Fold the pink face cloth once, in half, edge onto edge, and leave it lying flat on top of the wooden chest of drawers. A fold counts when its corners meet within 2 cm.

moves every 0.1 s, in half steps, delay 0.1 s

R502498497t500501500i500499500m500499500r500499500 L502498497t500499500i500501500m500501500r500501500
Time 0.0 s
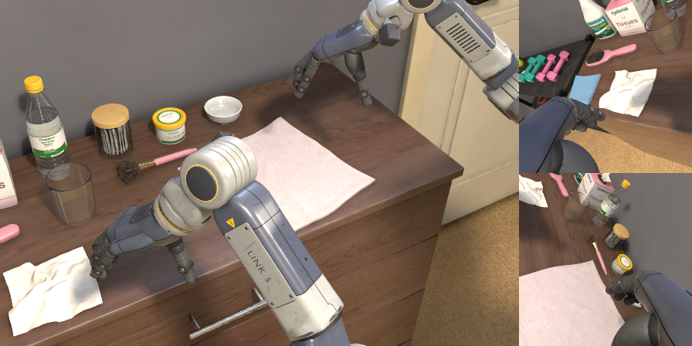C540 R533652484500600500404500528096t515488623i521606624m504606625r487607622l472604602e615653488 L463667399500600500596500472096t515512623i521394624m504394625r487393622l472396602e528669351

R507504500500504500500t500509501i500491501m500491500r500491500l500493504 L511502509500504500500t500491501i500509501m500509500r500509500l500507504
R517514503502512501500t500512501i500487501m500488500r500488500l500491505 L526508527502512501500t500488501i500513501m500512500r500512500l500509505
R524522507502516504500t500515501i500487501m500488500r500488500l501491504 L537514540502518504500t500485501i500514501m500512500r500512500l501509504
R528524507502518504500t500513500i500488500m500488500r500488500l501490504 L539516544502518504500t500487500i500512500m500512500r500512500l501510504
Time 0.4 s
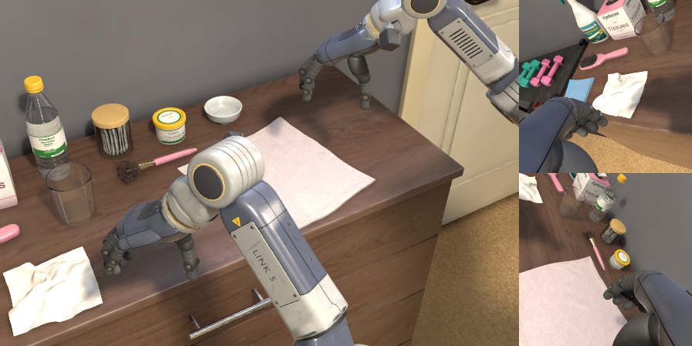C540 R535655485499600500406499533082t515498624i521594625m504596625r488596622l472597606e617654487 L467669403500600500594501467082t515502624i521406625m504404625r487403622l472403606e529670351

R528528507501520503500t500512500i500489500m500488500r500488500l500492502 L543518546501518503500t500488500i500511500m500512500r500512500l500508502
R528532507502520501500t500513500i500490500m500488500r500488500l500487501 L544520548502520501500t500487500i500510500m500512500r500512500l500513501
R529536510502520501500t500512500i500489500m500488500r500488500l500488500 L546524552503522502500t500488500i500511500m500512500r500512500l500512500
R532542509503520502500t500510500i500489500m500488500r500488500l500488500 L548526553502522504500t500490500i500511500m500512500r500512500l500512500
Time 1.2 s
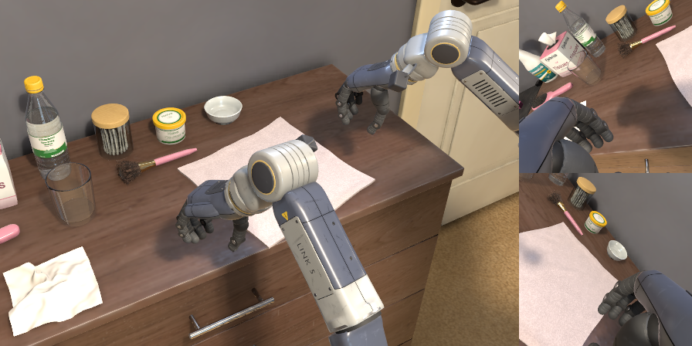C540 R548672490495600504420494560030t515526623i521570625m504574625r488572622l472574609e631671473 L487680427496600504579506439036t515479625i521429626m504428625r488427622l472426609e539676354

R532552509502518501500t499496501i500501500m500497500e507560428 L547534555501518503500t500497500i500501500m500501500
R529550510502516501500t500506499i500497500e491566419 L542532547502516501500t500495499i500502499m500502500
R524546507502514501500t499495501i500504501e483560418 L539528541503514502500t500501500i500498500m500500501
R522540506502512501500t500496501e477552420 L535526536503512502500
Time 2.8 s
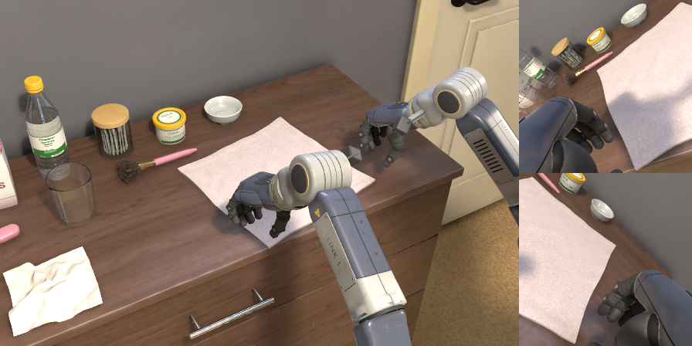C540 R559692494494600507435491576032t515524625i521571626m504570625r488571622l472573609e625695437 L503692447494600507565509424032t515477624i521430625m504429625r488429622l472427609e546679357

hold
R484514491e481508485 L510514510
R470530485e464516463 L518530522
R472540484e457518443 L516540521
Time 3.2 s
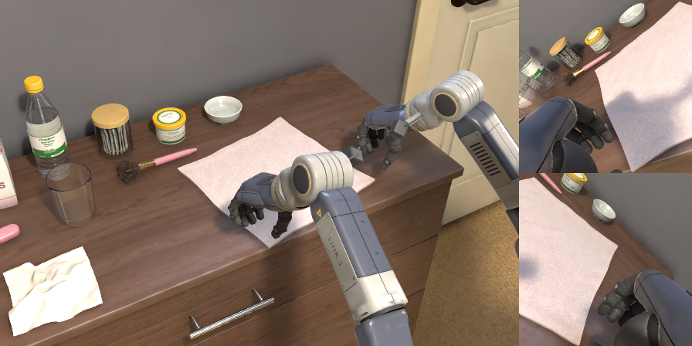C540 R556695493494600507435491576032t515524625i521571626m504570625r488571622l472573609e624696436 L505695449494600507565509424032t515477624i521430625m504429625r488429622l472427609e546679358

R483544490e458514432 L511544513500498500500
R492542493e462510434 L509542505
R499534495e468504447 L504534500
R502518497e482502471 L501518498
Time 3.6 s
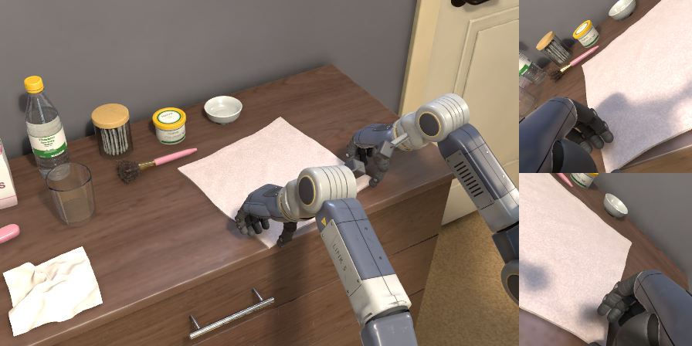C540 R553704492494600507435491576032t515524625i521571626m504570625r488571622l472573609e615699422 L507704452495600506565508425032t515477624i521430625m504429625r488429622l472427609e548681358

Re493500492
hold
Lm500501500
R500508500t500497500 L498504499
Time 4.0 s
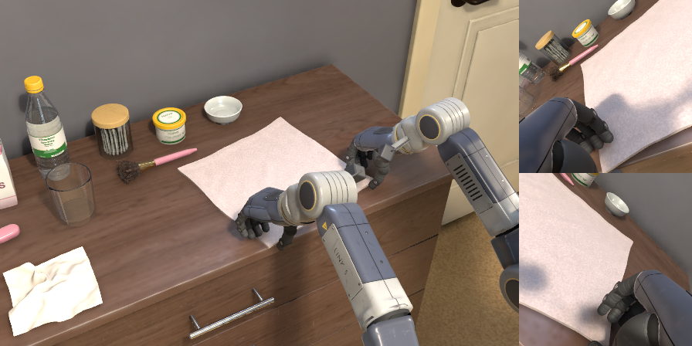C540 R553704491494600507435491576030t515525624i521571626m504570625r488571622l472573609e613699419 L507705452494600507565509425032t515477624i521430625m504429625r488429622l472427609e549681357

L495504504
L491504511
R500508500t500497501 L488504516i500498501
L488504516m500498501
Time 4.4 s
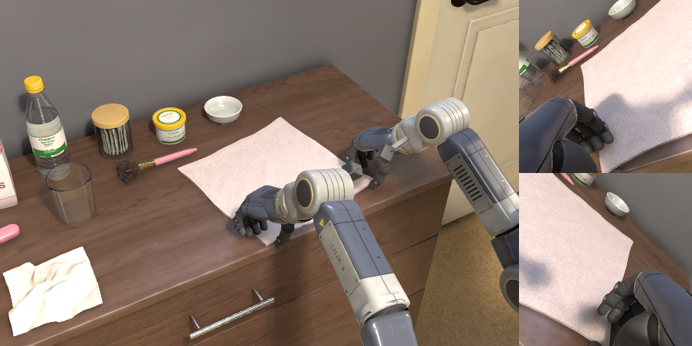C540 R553704491494600507435491576031t515525623i521571626m504570625r488571622l472573609e613700419 L505705453494600507565509425031t515477624i521431625m504431625r488429622l472427609e548680358

Rt499496502 L492504509t500499500
Lt500496500
Lt501494500m499498501
Rt499495501 Lt501493500
Rt500502501i500495500m500497501r500495500l500496500 Lt501496500i500505500m500504500r500504500l500504500
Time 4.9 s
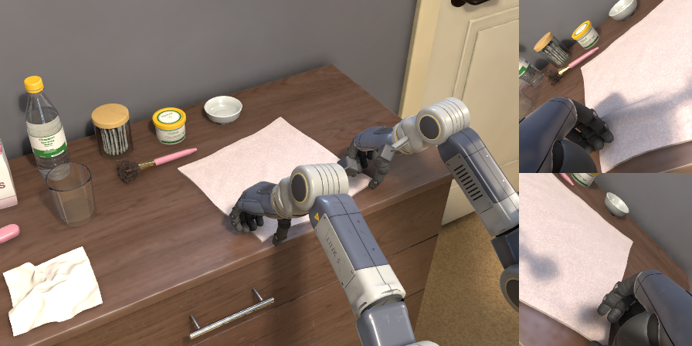C540 R553704491494600507435491576030t515525625i521571626m504570625r488571622l472573609e613700420 L504705455494600507565509425037t514481625i521430626m504430626r488429622l472427609e547678360

Rt500504500i500494500m500496500l500495500 Lt501497500i500506500m500506500r500505500l500505500
Rt500505500i500494500m500495500r500495500l500495500 Lt501498500i500507500m500506500r500505500l500505500
Rt500506500i500494500m500494500r500495500l500495500 Li500507500m500506500r500505500l500505500
Ri500494500r500495500l500495500 Li500507499m500506499r500505500l500505500
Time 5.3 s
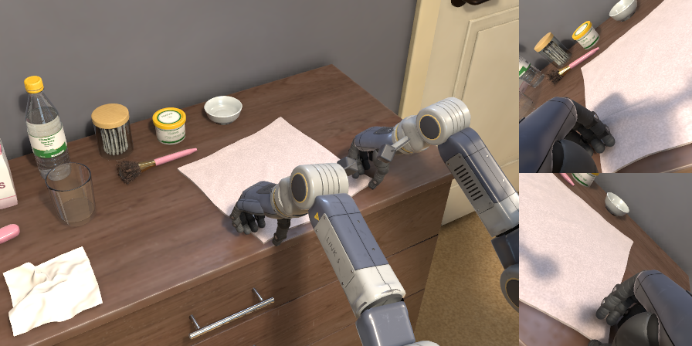C540 R553704491494600507435491576023t515527625i521565626m504565625r488566622l472568609e613700420 L504704455494600507565509425031t515482625i521436626m504435626r488434622l472432609e547678360

Rt500507500i500493500m500495500r500494500l500495500 Lt500497499i500507499m500506499r500505500l500505500
Rt500509499i500493500m500494500r500494500l500495500 Li500506500m500505500r500505500l500505500
Rt500510499i500493500m500494500r500494500l500495500 Li500505500m500504500r500505500l500505500
Rt500511498i500492499m500494499r500494500l500495500 Li500506500m500504500r500505500l500505500
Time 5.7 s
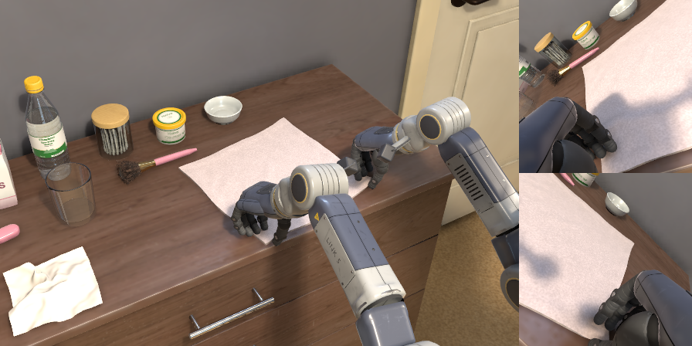C540 R553704491494600507435491576014t515529626i521557626m504559626r488558622l472561609e613700420 L504704455494600507565509425024t515482625i521443626m504442625r488441622l472439609e547678360

Rt500510499i500492499m500494500r500494500l500495500 Li500507499m500505500r500505500l501505500
R499510502500500500500t500508499i500493498m500495500r500494500l500495500 Li500506499m500505500r500505500l501505500
Rt500508499m500495500r500494500l501495500 Li500506499m500505500r500506500l500505500
Rt500504499i500497499m500494499l501495500 Lm500505500r500506500l500505500
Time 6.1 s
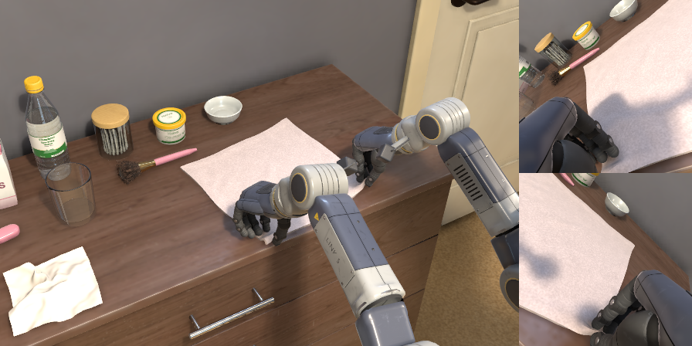C540 R553704491494600507435491575002t515535626i522551626m504553626r487551622l472555609e613700420 L504704455494600507565509425019t515483625i521450625m504448625r487447622l473445609e547678360

Rt501513497i499493498m500497499r500497499l500495500 Lm500504500r500505500l500505500
R502510501t503527490i498486494m501494496 Lt501486499i500503499m500501500
Rt505540481i497479490m501491494l500498500 Lt502471494i499509496m501504498
Rt506542477i496477488m501489493 Lt504458486i498516492m501508496
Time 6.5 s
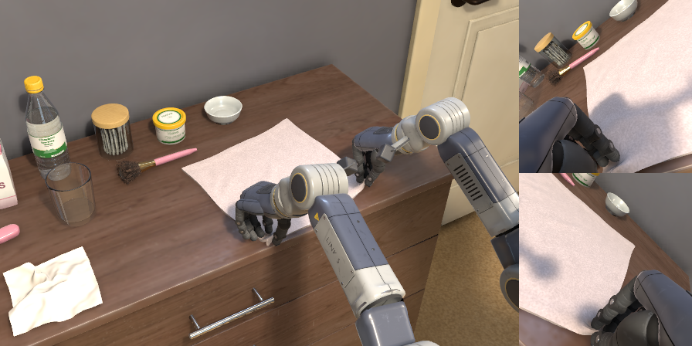C540 R553704491494600507435491575000t515536626i523550626m504551626r487547621l472549609e613700420 L504705455494600507565509425012t515481625i521456624m504452624r487453622l472451609e547678360

Ri496477488m501489494 Lt505455482i498516491m501510495
Ri496476488 Li498511493
Rm499489494 Lt505457482
hold
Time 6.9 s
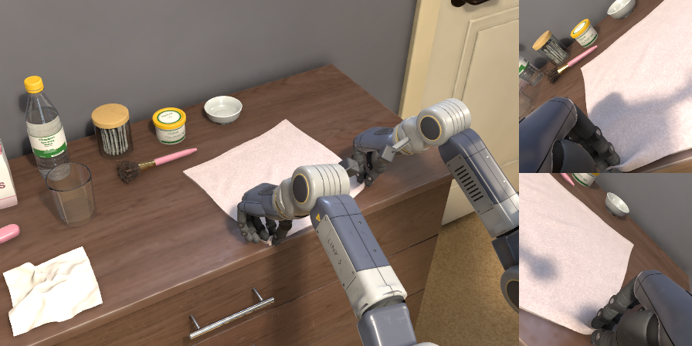C540 R553704491494600507435491575000t515538625i522551626m508551625r487547621l472549609e613700419 L505705454495600506565508424001t515476624i520460621m505459622r487453622l472451609e547678360

Rt505541478 Lt505457482
hold
hold
R500500504 L493494508t505457482
R500488504 L493482508
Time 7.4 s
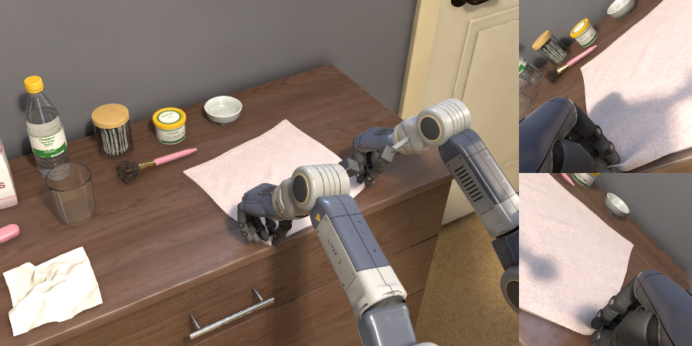C540 R553704491494600507435491575000t515538625i522551626m505551625r487547621l472549609e613700419 L505705454495600506565507424001t515475624i520459622m505458622r487453622l472451609e547678360

R499474502e505498531 L493466508
R501462498e502496536 L493452508
R502456492e504494541 L500456496500502500500
R504454486500502500500 L505454491500504500500t503468488i498510495m500504499
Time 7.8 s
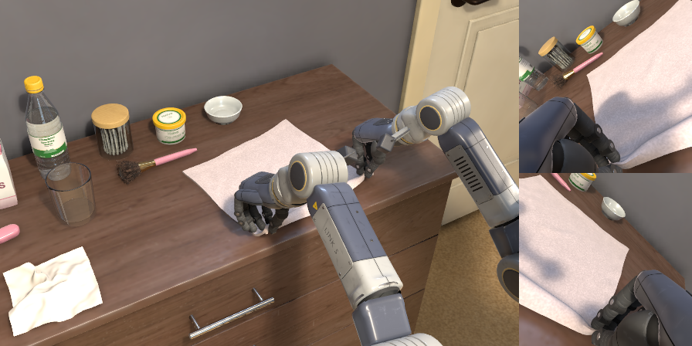C540 R553699492495600507435491576000t515538625i522551626m505551625r487547621l472549609e614699425 L504699456495600506565508424000t515472624i521457623m504457622r487453622l472451609e546676362

R502454480498504499500 L504454489498504499500t502476493i499506497m500502500
R500456479498506499500 L503456490498506499500t502479494i499505498m501501500
R501470487498506499500 L501470494i498506497
R501486494 L500488496
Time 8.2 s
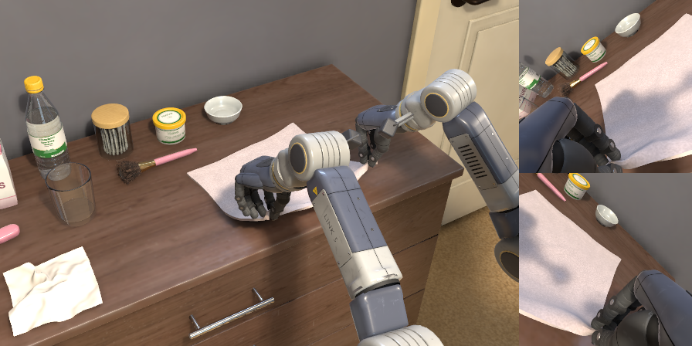C540 R553689488495600506438492578000t514538625i522551626m505551625r487547621l472549609e615698435 L504689454495600506562508422000t515470625i522455624m504456624r487453622l472451609e545674363

hold
hold
R502500497 L502498497
hold
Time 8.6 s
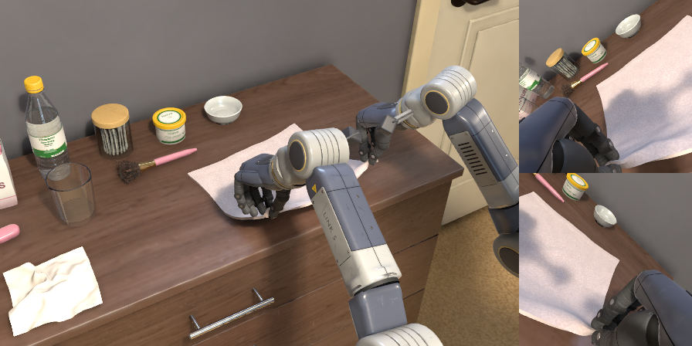C540 R553689488495600506438493578000t514538625i522551626m505551625r487547621l472549609e615697437 L504689454495600506562507422000t515470625i520455624m505455624r487453622l472451609e544673363

hold
hold
R504478486498504499500 L501480491498504499500
R505458475497508498500 L500458484497508498500
R505444471497510498500 L498444480497510498500t502478493i500509496m500504498
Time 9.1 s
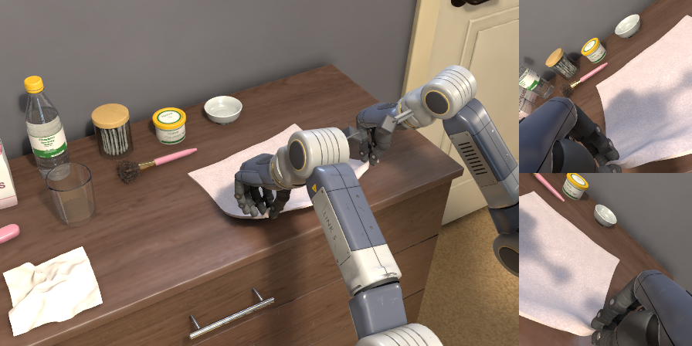C540 R553687487496600505439494579000t514538625i522551626m505551625r487547621l472549609e615697439 L504687453496600505561507421000t515470625i520455624m505455624r487453622l472451609e544673363

R504440470497508498500e489462591 L498442480498510496500t502480494i500508497
R501444475498506499500e519436615 L498444483498510496500
R502450480498506499500e555400633 L501452487497508498500
R509458484497506498500e562380624 L502456489498506499500
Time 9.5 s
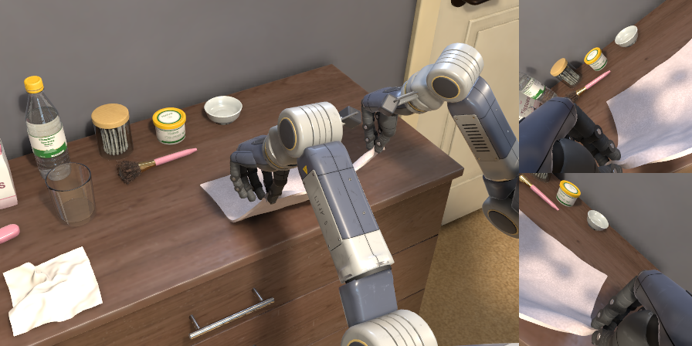C540 R553675481497600504444495583000t514538625i522550626m505551625r487547621l472549609e615688459 L504675450498600503555504417000t515470625i522455624m505455624r487453622l472451609e540668365

R510456483495506497500e546372605 L502452489498504499500
R508444479495506497500e526358591 L501442487497506498500
R504430477497508498500e512348576 L499430486497506498500
R503420479497506498500e505350556 L498422487498506499500
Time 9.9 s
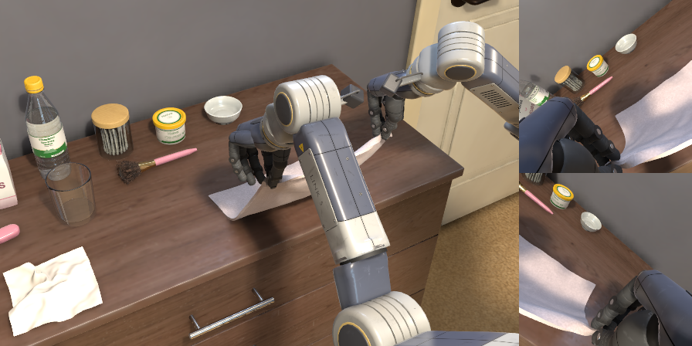C540 R555665478499600502448498585000t514538625i522550626m505551625r487547621l472549609e625660483 L504665448499600501552502414000t515471625i521456624m505455624r487453622l472451609e537663368

R503414483497504498500e502358536 L500414488498506499500m500503498
R502412489500504500500e505372519 L501412491500504500500
R500414496501502503500 L501416498
R498426503504500505500e523410492 L500428504505500503500
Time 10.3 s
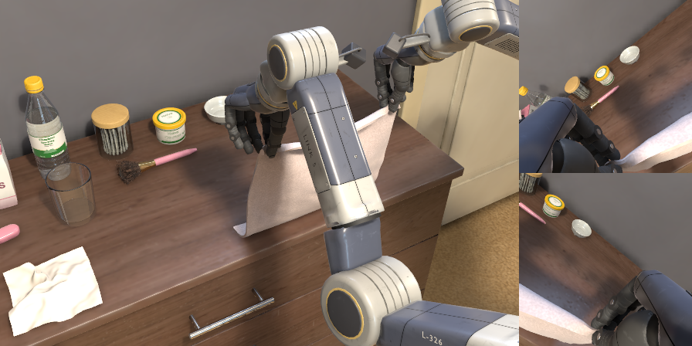C540 R555647475500600501452499588000t514538625i522550626m505551625r487547621l472549609e626629492 L503647446500600500548500412000t515470625i521456624m504455624r487453622l472451609e534651372

R493444512509498505500e537416484 L495442513510500506500
R489476524512500507500e539444481 L487476523514500508500
R480512535514500508500e535482488 L481512533516500509500
R478534543516500509500m500488494e525512493 L476538542516500509500
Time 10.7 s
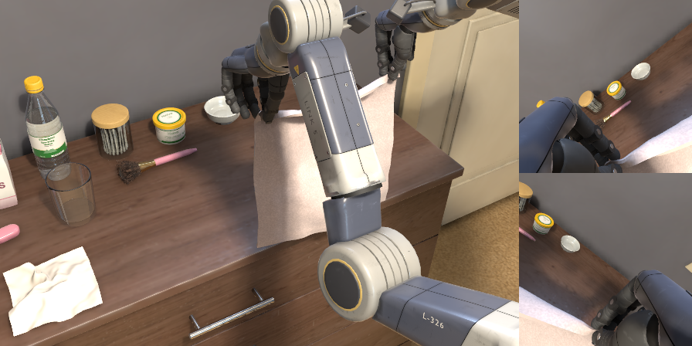C540 R553636478496600507452492587000t514538625i522550626m505551625r487547621l472549609e631613489 L501635449496600507548508413000t515470625i521455624m504455624r487453622l472451609e533643374

R476542546517500510500e514532499 L476542546518500508500t502476492i498509496m500504498
R474544549517500510500e509552505 L474544549518500508500t503472490i498511495m500505498
R471544550517498510500 L473542551517500510500t503469487i498513493m501506496
R470544552517500510500 L470542552517500510500t504466485i499516492m501507496
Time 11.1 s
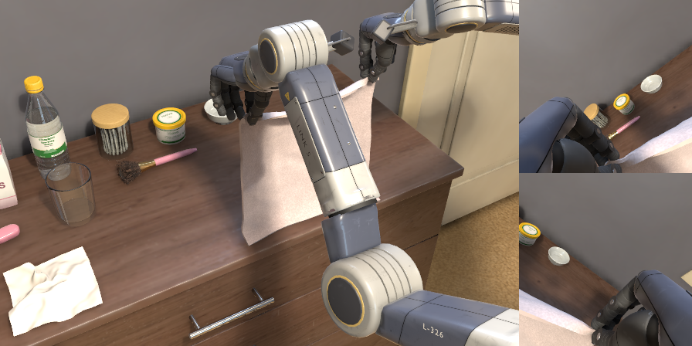C540 R547644489490598519453479586000t515538625i522550626m507551626r487547621l472549609e635618489 L495644460490598519547521414000t515470625i520455624m504455624r487453622l472451609e535649373

R471546555517500510500 L470546552516500509500t505463483i498518491m501508495
R471554550517500510500 L472554548516500509500t505462482i497519490m499509495
R475564543517500510500e506552497 L475562543517498510500
R480570535516500509500e501552494 L480570535517498510500
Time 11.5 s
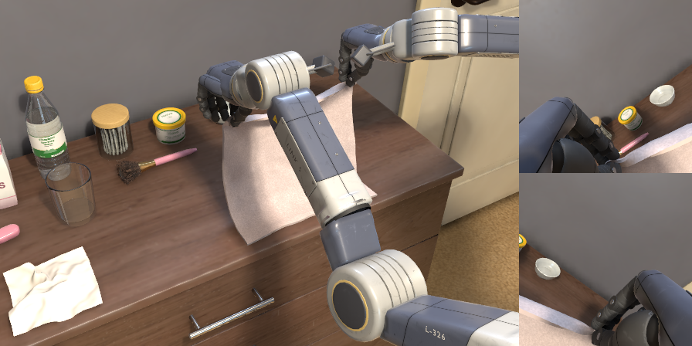C540 R540654502484594530455466582000t515538625i522550626m507551626r487547621l472549609e635628489 L489654473484594529545533417000t515469625i521454624m504455624r487453622l472451609e536652373

R486574524514500508500e507554492 L488572525514500508500
R491574516512500507500e506538494 L493574517512500507500
R495568509509500505500e501532494 L495568509510500506500t504463483i497518491
R498544503505500503500e499526495 L496544502t504467485i497516492m501507496
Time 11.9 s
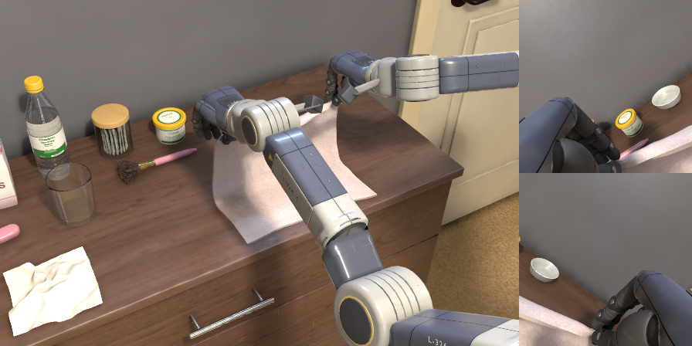C540 R537670509479590539457456578000t515538625i522550626m507552626r487547621l472549609e636637487 L485670480479590539543544421000t515469624i521454624m504455624r487453622l472451609e539658372

R499516497 L500516500t502474490i498512494m501505497
L502500497t502481494i499508496m501503498
hold
hold
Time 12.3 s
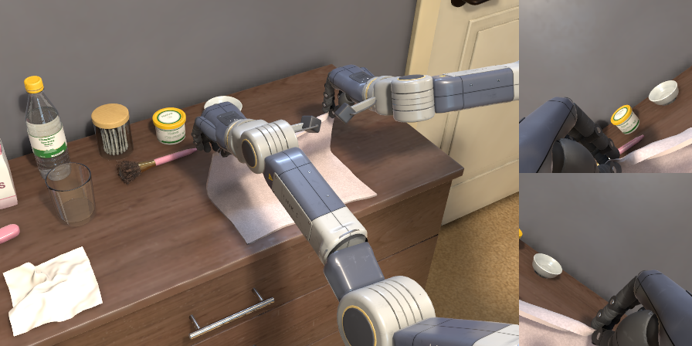C540 R536676509478588541457453577000t515538625i522550626m507552626r487547621l472549609e636640486 L484676481477588541542547422000t515468624i521453624m505454625r487453622l472451609e540661371

hold
hold
hold
hold
R514504480497500498500 L510502483497500498500
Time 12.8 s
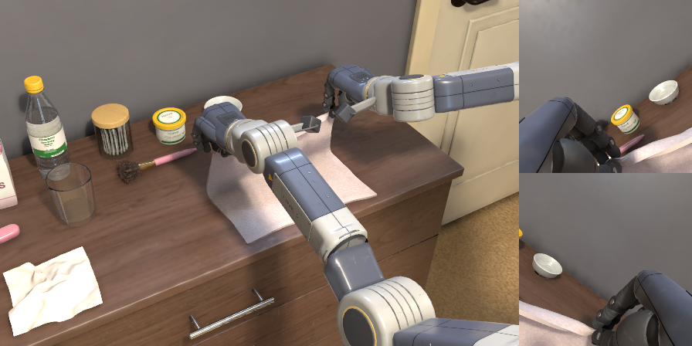C540 R536676509478588541457453577000t515538625i522550626m507552626r487547621l472549609e636640487 L484676481477588541543547422000t516468624i522453624m505454625r487453622l472451609e540661371

R525510461493500496500 L519510467493502496500
R530514453490502494500 L522516457490502494500
R530520453486502492500e506502497 L522520457486502492500t501480493i497510496m500505498
R529528454483502490500e508502498 L521526459483502490500t502476491i497512495m500506497
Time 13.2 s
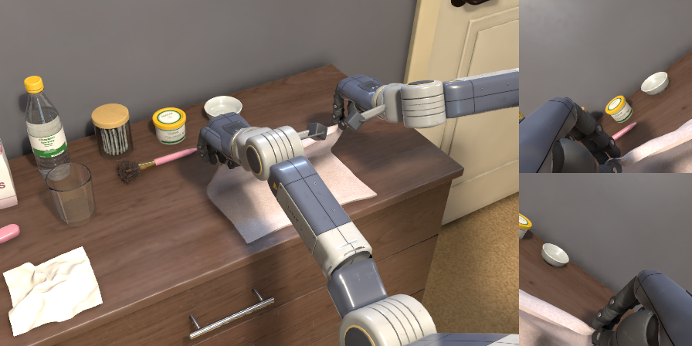C540 R541679502481591536457460580000t515538625i522550626m507552626r487547621l472549609e638642485 L488679474481592535543540419000t516468624i522453624m505454625r487453622l472451609e540665367

R529534454481502489500e506506497 L521534459481502489500t502472489i497514493m500507496
R528540456476502489500e503508495 L521540459476502489500t503473490i499513494m500506497
R524544458475500488500e500506496 L521546459473500487500t502481494i500509496m500504498
R519548467476500486500 L518548464476500486500t502477492i498511495
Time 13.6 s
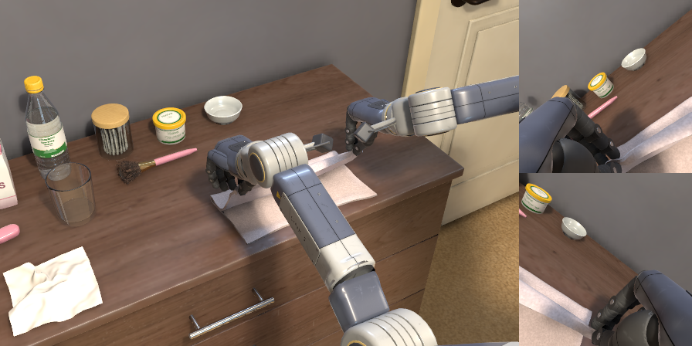C540 R547687492489597521455477586000t515538625i522550626m507552626r487547621l472549609e640643484 L492687465489597521545523414000t515469625i521454624m504455625r487453622l472451609e541669365

R515548474477500487500 L514548471477500487500t501481493i498508496
R509542480483500490500 L511540481482500492500m501503498
R508532486490500494500 L508530486489500496500
R505516491 L505518491t502481494
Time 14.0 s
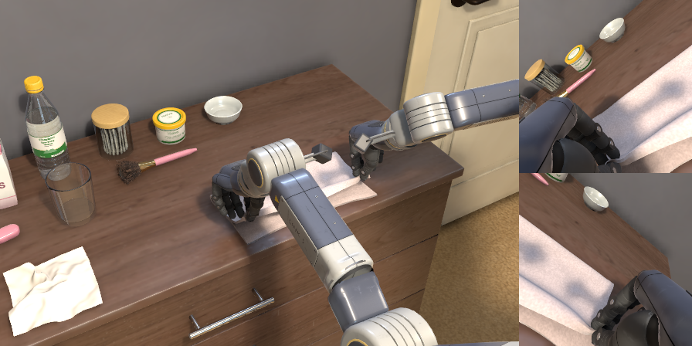C540 R550698486497600506454493588000t515538625i522550626m507551626r487547621l472549609e639645484 L495697459497600506546507412000t515468624i521453624m504455624r487453622l472451609e541669365

R503504495 L501506494498500499500
hold
hold
hold
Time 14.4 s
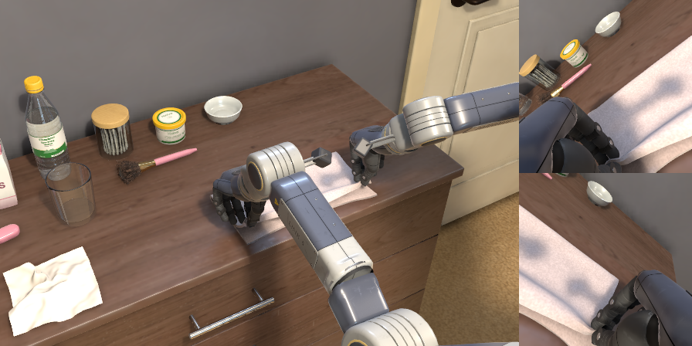C540 R550699486498600505454494588000t515538625i522550626m507551626r487547621l472549609e640646483 L496699459498600504547505412000t515468624i521453624m504454624r487453622l472451609e541669365

Rt506540479i496477489 Lt502482494i499509496
Rt504528487i497487494m497495496r499506501l499506501 Lt501488496i500502499m500497500r499494500l499494501
Rt501505496i499506499m498508499r499514502l498515501 Lt500500499i501485503m500488501r500487501l498485501
Rt501487499i500517500m498519500r500522501l499522500 L502498497t500508500i501480501m500478501r499479500l499481500
Rt502483500i502519499m499517500r500516500l501515499 Lt500512501i500479500m500481501r500485500l501482499
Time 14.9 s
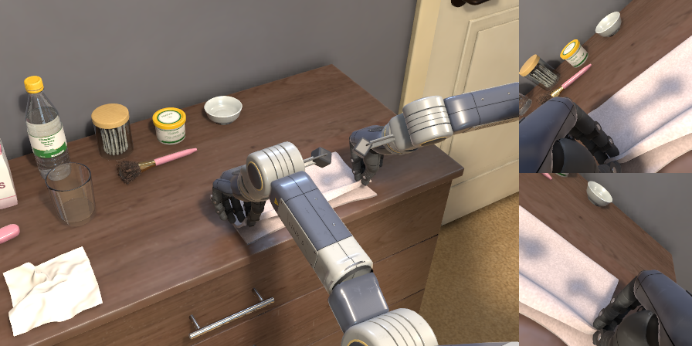C540 R550699486498600505454494588000t513538624i519553626m505554625r487553622l471555610e640646483 L496699459498600504547505412002t515467624i521448626m504450625r487447622l471444610e541669365

Rt501482501i501517499m499512500r501508499 Lt500509501i500488499m500486500r501492499l502492499
Rt500493500i500507500m500504500r501505499l501504499 Lm500494500r501495499l501495499
Rt500499500i500501500
Lr500497500l500498500
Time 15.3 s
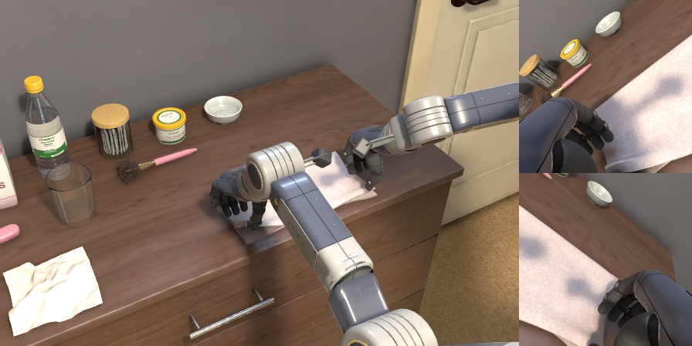C540 R550699486498600505454494588035t515522624i521573625m504571625r487569622l472571609e640646483 L496699459498600504547505412033t515477625i521429625m504429625r488431621l472428609e541669365

hold
R502494497i500499500 L502494497
R503474495 L503474495
R506452494e499474509 L502452492
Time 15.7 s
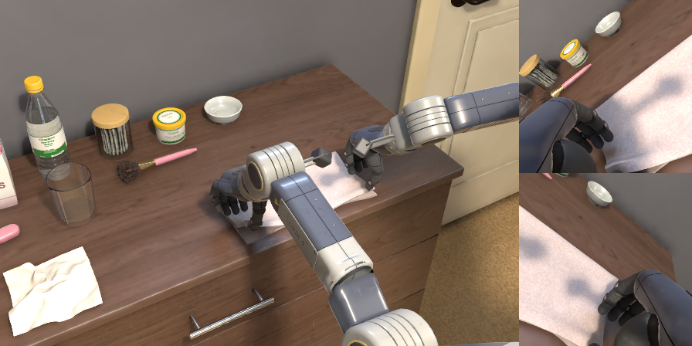C540 R550699486498600505454494588034t515522624i521571625m504572625r488572622l472573609e640646483 L496699459498600504546505412034t515478625i521429625m504429625r488429621l472426609e541669365

R512438495e507464508 L499436486502500501500
R517430498e519462504 L495430476
R528428504502498501500e533462491 L489426468503500502500
R534434508503498502500e541468482 L484434460503498502500
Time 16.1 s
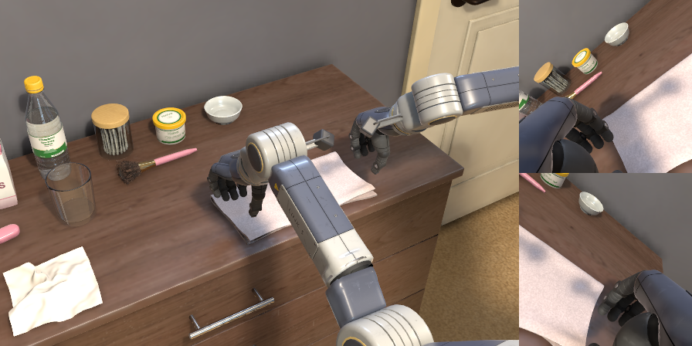C540 R552686485497600505453494588034t515523624i521571625m504572625r488572622l472573609e641640484 L495687456497600505547506412034t515478625i521429625m504429625r488429621l472426609e539667365

R528454507503498502500e538478483 L485456466
R520474505 L490474478502500501500
R514484504502500501500 L493484484
R513486505e514518487 L493486484
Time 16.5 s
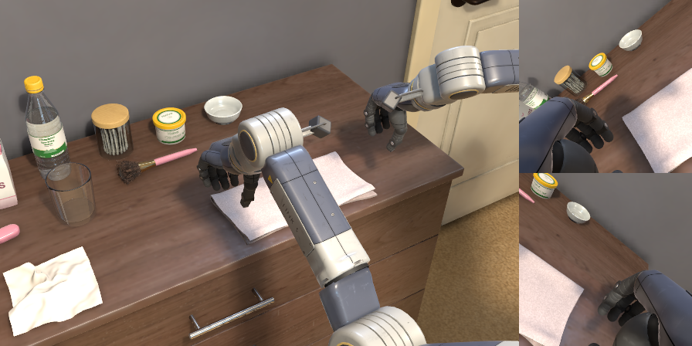C540 R558676487496600507452492587034t515523624i521571625m504572625r488572622l472573609e649634481 L492676450496600507547509412034t515478625i521429625m504429625r488429621l472426609e536667363

R513484505502500501500e508534486 L494484483502498501500
R507478504505496503500e493584480 L494484483
R505476503e463648467 L492486482
R515488502500500500500e445664455 L493486484502500501500
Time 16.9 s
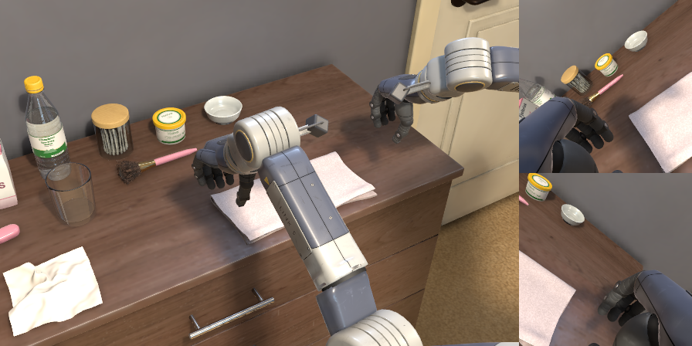C540 R560673489495599509451489587034t515523624i521571625m504572625r488572622l472573609e651643477 L490673447495600508548510413034t515478625i521429625m504429625r488429621l472426609e535667362

R516500500e460600465 L496490491
R508502498e485532487
hold
hold
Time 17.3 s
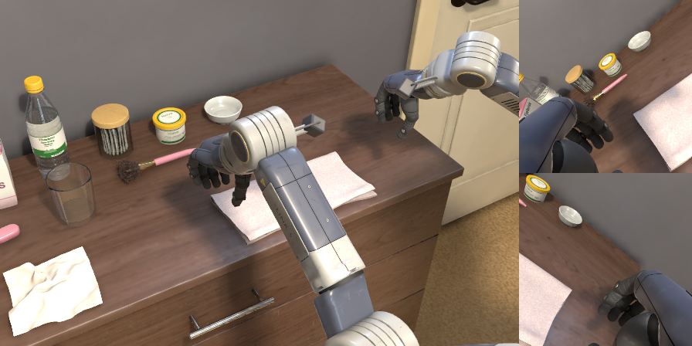C540 R562671489495599509452489587034t515523624i521571625m504572625r488572622l472573609e644666470 L489671445495599509548510413034t515478625i521429625m504429625r488429621l472426609e535667361

hold
hold
hold
hold
hold
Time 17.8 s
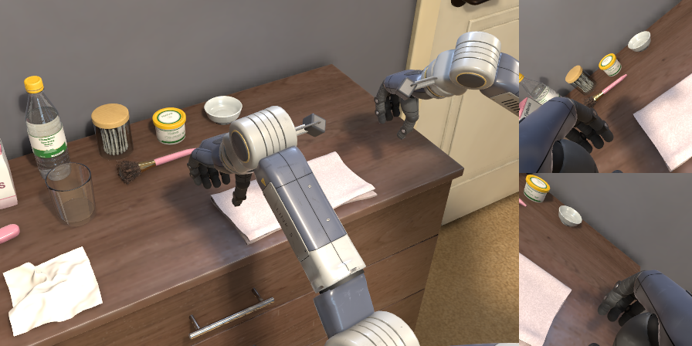C540 R562671489495599509452489587034t515523624i521571625m504572625r488572622l472573609e644666470 L489671445495599509548510413034t515478625i521429625m504429625r488429621l472426609e535667361

hold
hold
hold
hold
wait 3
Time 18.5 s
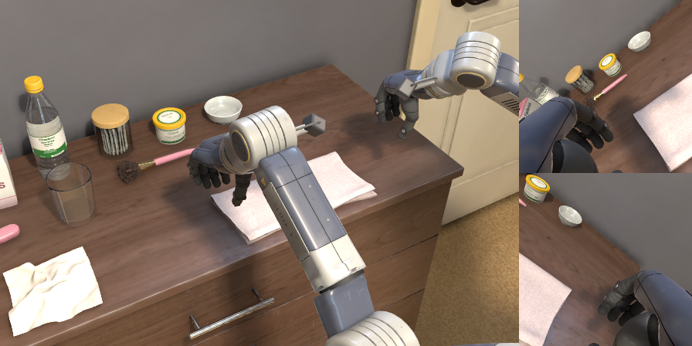C540 R562671489495599509452489587034t515523624i521571625m504572625r488572622l472573609e644666470 L489671445495599509548510413034t515478625i521429625m504429625r488429621l472426609e535667361

done
